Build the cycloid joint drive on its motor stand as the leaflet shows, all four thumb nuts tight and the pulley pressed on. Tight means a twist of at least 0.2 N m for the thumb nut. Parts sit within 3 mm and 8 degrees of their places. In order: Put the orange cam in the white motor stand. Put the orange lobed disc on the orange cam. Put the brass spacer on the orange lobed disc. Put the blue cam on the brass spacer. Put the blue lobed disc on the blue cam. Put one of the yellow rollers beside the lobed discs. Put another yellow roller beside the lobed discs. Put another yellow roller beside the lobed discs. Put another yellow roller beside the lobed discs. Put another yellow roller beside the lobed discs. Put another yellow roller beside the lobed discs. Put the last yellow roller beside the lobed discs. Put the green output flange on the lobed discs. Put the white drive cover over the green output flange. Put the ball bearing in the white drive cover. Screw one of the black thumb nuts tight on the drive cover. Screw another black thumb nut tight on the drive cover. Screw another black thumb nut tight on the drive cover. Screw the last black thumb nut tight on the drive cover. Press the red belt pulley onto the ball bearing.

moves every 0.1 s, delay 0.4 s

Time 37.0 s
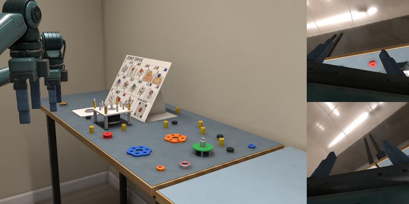C515 R433557427500600500484500599110e415536363 L418577521500600500484500599110e381550580

hold
R500498500 L500497500
R500491500e500491500 L500491500e500491500
R500483500e500482500 L500483500e500483500
R500477500e500478500 L500477500e500478500
R500475500e500478501 L500475500e500477499
R500477500e500479501 L500477500e501479499
R500480500e500480500 L500480500e500481500
R500481500e500481500 L500481500e500480500
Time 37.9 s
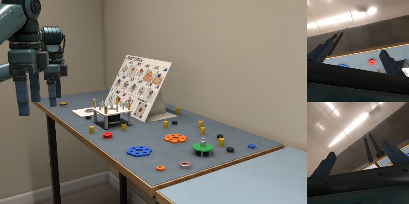C515 R433550427500600500484500599110e415530363 L418570521500600500484500599110e381543580

R500482500e500481500 L500482500e500481500
R500487500e500483498 L500487500e499484501
Le499491501
hold
R500500500
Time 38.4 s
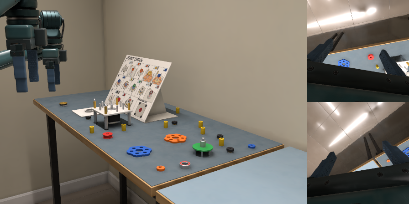C515 R433539427500600500484500599110e415519363 L418558521500600500484500599110e382532580

hold
hold
B501500501
B506502505
B516505513
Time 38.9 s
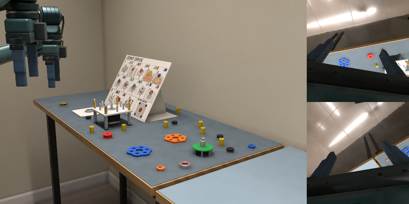C515 R433537427500600500484500599110e415517363 L418557521500600500484500599110e381530580

B527508522
B537511530
B546515536
B552517541
B557519546
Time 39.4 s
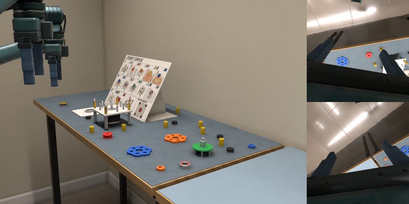C515 R440537433501600500481500598110e424517369 L422557526500600500481500598110e383530585

B561520550
B562521551
B562521550
B559520548
B555518545
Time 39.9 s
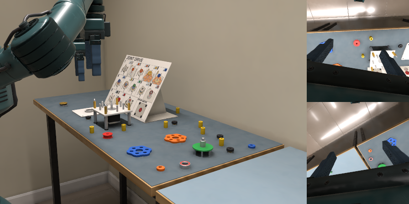C515 R470537466500600500465500594110e464517400 L437557555500600500465500594110e388530606

B549516540
L499499499 B542513534
B533510527
B523507519
B512504511
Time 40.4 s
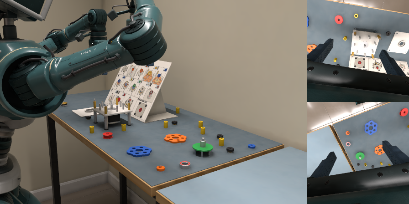C515 R496537507500600500449500586110e502517441 L447557589500600500449500586110e390530630

hold
hold
hold
hold
hold
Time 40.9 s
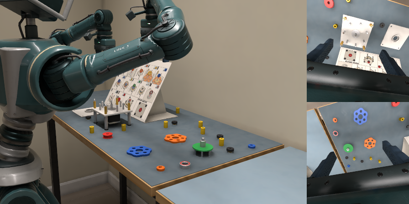C515 R502537523500600500443500582110e513517457 L449557601500600500443500582110e389530639

hold
hold
L501499504501500498500
L502498510503501495500e489496501
L503496518506502491500e479493501
L505494525508503487500e475498502
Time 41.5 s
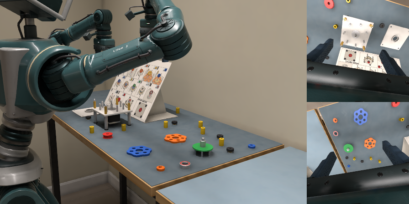C515 R502537522500600500444500583110e513517456 L449557600500600500444500583110e389530638

L506493529508503485500e473505503
L507493530508503484500e472507503
L507493530509504484500
L507492530510504484500
L506492530509503484500
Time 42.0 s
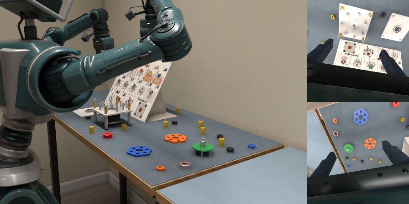C515 R502537522500600500444500583110e513517456 L451555609516598509447501584110e379529639

L507491529509503484500
L507492528509503485500
L506493526508503486500
L503495519506502489500
L501496512504501493500
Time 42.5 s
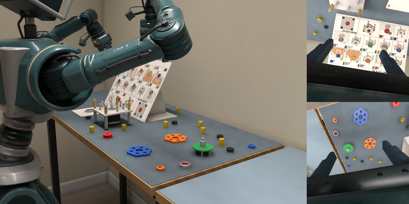C515 R502537522500600500444500583110e513516456 L454550626545586523453501588110e364534639

L501498505
L501499501501500499500
L500500500
hold
hold
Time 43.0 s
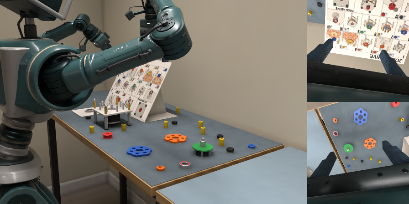C515 R502537522500600500444500583110e513516456 L456547636562572530456500590110e355538637

B501505500
B505513499
B508521499
B510526499
B511528499
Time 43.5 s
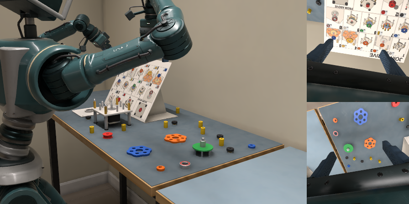C515 R502537522500600500444500583110e513516457 L456547636562572531456500590110e354538638

B511526499
B509521499
B505514499
hold
hold
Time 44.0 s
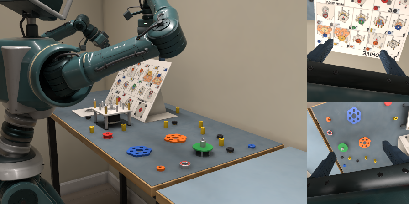C515 R499537535500600500444500583110e509516470 L453547649563572530457500590110e352538652

hold
hold
hold
L500500500
hold
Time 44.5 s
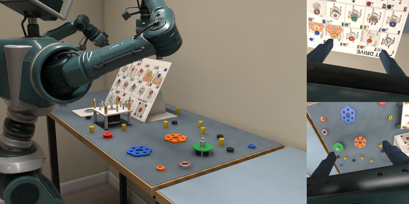C515 R498537540500600500444500583110e508516474 L452547654563572530457500590110e351538656

hold
R500500499 L499500501
R501503494e498498491 L494501505499499502500
R503506487500500500492e495497481 L487502510498498504493
R505512476500501500500e490498468 L477504518496497506500
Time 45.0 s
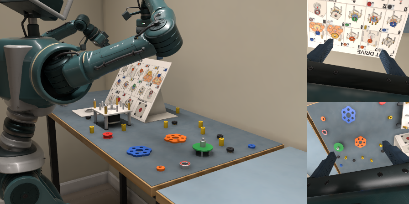C515 R498537540500600500444500583110e508516474 L452547654563572530457500590110e351538656

R507517467500501500490e487502459 L468507526494496508491
R507520463500501500500e488511458 L463509529494496510500
R507523463500502500494e489519461 L462511528494496511494
R509525465 L462514526493495511500
R510525467500501500494 L462516524493495512495
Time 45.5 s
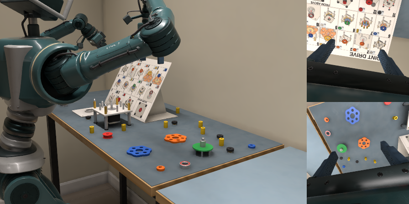C515 R500543530500600500445500583096e504516461 L443549662555579528453501588097e345539654

R508526469500501500500 L462517521493495512500
R507528471499501500494 L463517518494495511494
R506530473499502500500 L464518514494495511500
R505531476500502500493 L464519511493495511495
R504532477 L465519507494495510500
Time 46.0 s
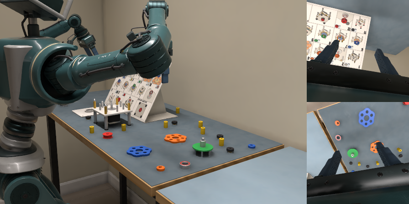C515 R505556511500600501447499585084e498529441 L422557676535592521445502584086e337541650

R504532478500501500494 L466521505495496509496
R503532480 L467524502495496507500
R503533482500502500492 L468529501495496506495
R502535484 L469532500495496506500
R501538486499501500492 L470534500496496506496
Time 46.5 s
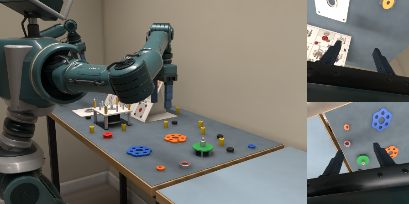C515 R508574497500600501449499586064e488540428 L402568681515598512438500579071e330542646

R500538488e491503495 L471535499496497505500e485503487
R500536491500501500500e488507493 L473534498496497505500e492503494
R499527494 L480526498497498504500
R500517496 L488516498498499502500
R499508498 L495507499499499501500
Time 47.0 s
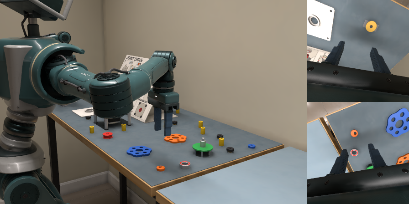C515 R509594489500600500451500587048e478545421 L385586681504600503433500574062e320543639

R500502500500500500503 L499503500500499500503
R500500500 L500500500500500500500
R500500500500500500495 L500500500500500500497
hold
hold
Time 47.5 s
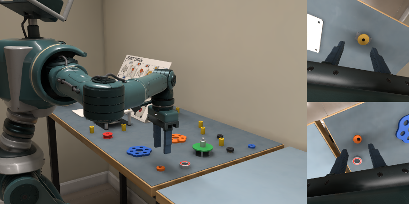C515 R508602487500600500452500587051e476547419 L379594681500600500431500572063e318543636

hold
R499506499500502499500
R499513499500504499496
R499524499500505500500
R499531498500506500500
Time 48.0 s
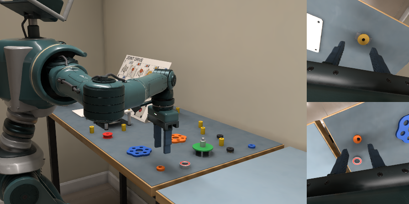C515 R508602487500600500451500587046e476547419 L379594681500600500431500572060e318543636

R500527499500505500500
R500518500
R500508500
hold
R500500500
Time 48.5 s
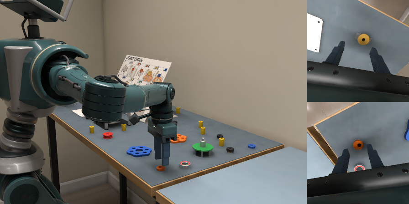C515 R508615486501600500460500592042e476546420 L379594681500600500431500572060e318543637

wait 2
R500501500
hold
R500502500
R500502500
R500502500
R500502500
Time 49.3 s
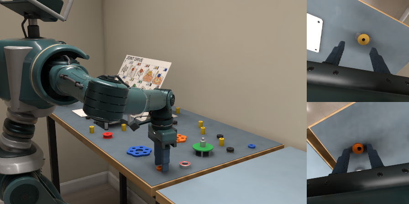C515 R508617486501600500460500592042e477546420 L379594681500600500431500572060e318543637

hold
R500501499
R500502499
R499502500
R499502500
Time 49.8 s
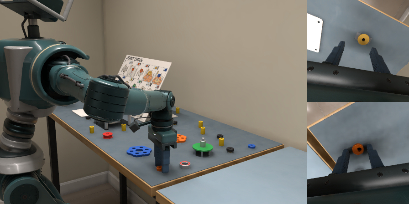C515 R508618486501600500460500592042e477546420 L379594681500600500431500572060e318543637

R500500500
hold
hold
hold
hold
hold
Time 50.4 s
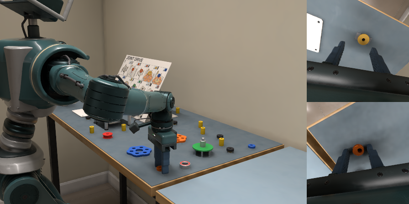C515 R508619486501600500460500592042e477546420 L379594681500600500431500572060e318543636

R500500500500500500494
R499500501
R498499501500500500493
hold
R500500500500500500493
hold
R500500500500500500493
hold
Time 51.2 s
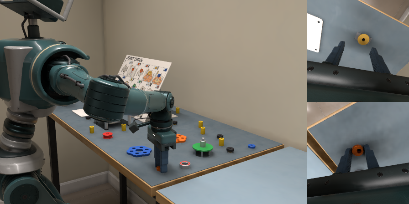C515 R507618486501600500460500592031e477546420 L379594681500600500431500572060e318543637

R500500500500500500493
R500500500500500500504
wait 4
R500493500
R500485501
R500476504
R499469508500499500500
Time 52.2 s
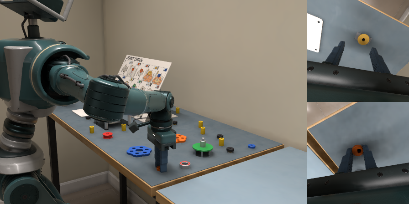C515 R507618487501600500460500592025e477546420 L379594681500600500431500572060e318543637

R497469515500498500500
R494472522500498500500
R490475530
R487478536500498500500
R485480541
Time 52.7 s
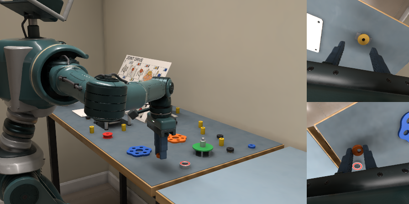C515 R507605490501600500459500591025e478546421 L379594681500600500431500572060e318543637

R483482544500498501500
R483484545501498500500e534485541
R483487544501498500500
R484491542
R485494541500498501500
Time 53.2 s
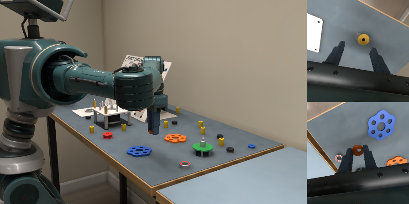C515 R499593510501600500456501590025e495542436 L379594681500600500431500572060e318543637

R485494541
R484494542501498500500
R482495541501498500500e511489549
R481496540501498500500e507489549
R482496541e504491549
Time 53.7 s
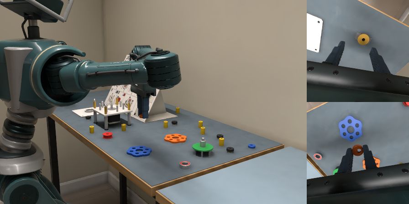C515 R490588534500600500453500588025e510535462 L379594681500600500431500572060e318544637

R482497541500498500500
R482498540500498500500
R482499540501498500500
R482500539501498500500
R481501538501498500500
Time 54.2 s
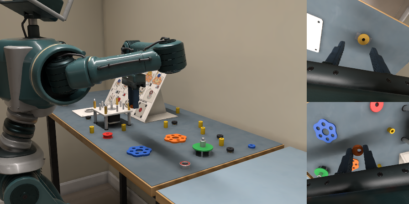C515 R480585556501600500450501586025e513529489 L379594681500600500431500572060e318543637

R481500538e487496540
R481500537501499500500
R479502537500498500500
R477504538
R476505537501499500500
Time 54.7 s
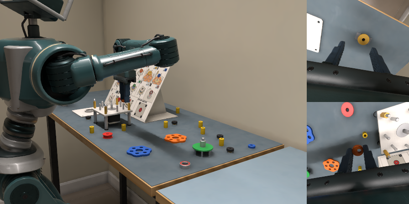C515 R470585578501600500447500585025e508528514 L379594681500600500431500572060e318543636

R478505533501499500500
R484504524
R490502515501499500500
R495501507
hold
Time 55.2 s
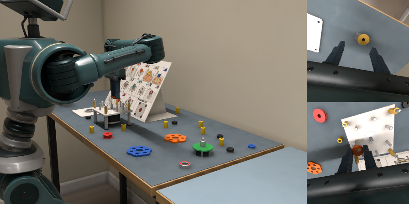C515 R457587598501600500445500583025e497530534 L379594681500600500431500572060e318543636

hold
hold
R501502500
R502506500
R502511500499499500500
R502514500
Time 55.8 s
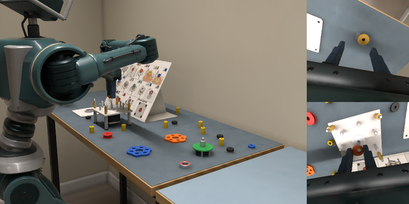C515 R455588602501600501444499583025e494530538 L379594681500600500431500572060e318543636

R502513500500499500500
R501509500
R501504500
hold
hold
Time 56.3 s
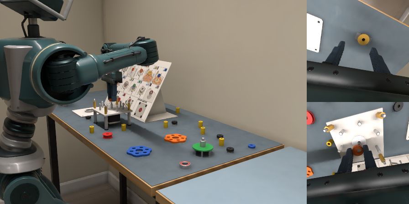C515 R455593602500600500443500582025e494533538 L379594681500600500431500572060e318543636

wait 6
R500501500
R499501500
R499502500
R499503500
R499504499
R500504500
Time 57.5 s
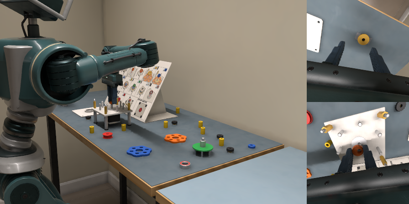C515 R455595602500600500443500582025e494534538 L379594681500600500431500572060e318543636

R500503500
R501505500
R501505500
R501504500
R501504499
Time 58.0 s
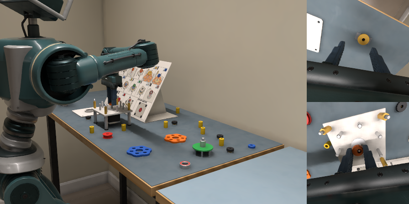C515 R455596602500600501443500582025e494535538 L379594681500600500431500572060e318543636

R500504500
R500504500
R500504500
R500504500
R500504500
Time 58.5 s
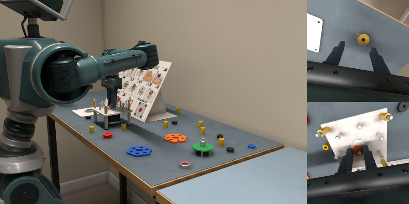C515 R455599602500600500443500582025e494536538 L379594681500600500431500572060e318543636

R501504500
R501503500
R501504500
R501506500
R500500500
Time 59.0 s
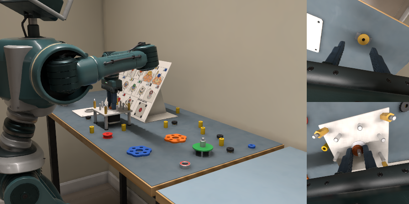C515 R455600602500600500443500582025e494537539 L379594681500600500431500572060e318543636

hold
hold
hold
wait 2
R501500500500500500515
R501500500500500500510
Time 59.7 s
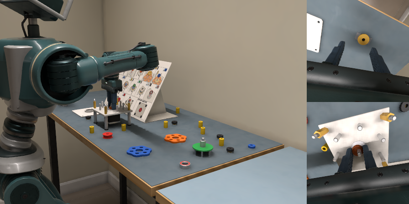C515 R455600602501600500443500582025e494537539 L379594681500600500431500572060e318543636

hold
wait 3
R500493500
R500485500500501500505
R501475500500502500500
R504468497500504500513
